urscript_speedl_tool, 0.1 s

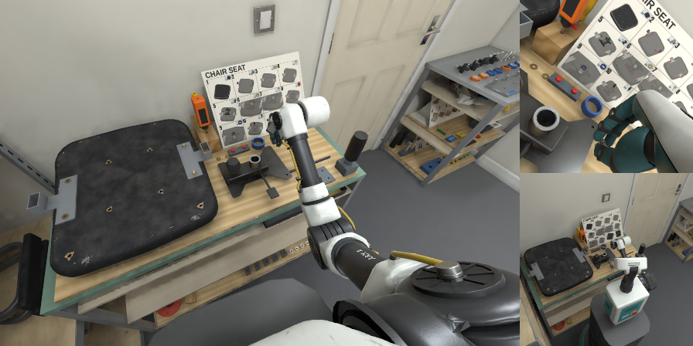R 62 519 556, -2 100 6, -48 -6 88, 2, tips 15 38 124, 24 53 125, 6 56 125, -10 42 59, -22 41 53. Base. Head -20 50. Camera 677, 0 78 63, 100 0 0

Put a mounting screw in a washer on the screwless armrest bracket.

speedl(in_tool([0.039, 0.096, -0.013, -0.02, 0.07, -0.64]), a=5)
rq_move(255)
set_thumb([0.000, 0.000, 0.000])
set_index([0.000, 0.000, 0.000])
set_middle([0.000, 0.000, 0.000])
set_ring([0.000, 0.000, 0.000])
set_little([0.000, 0.000, 0.000])
set_base([0.000, 0.000, 0.00])
set_head([0.00, 0.00])
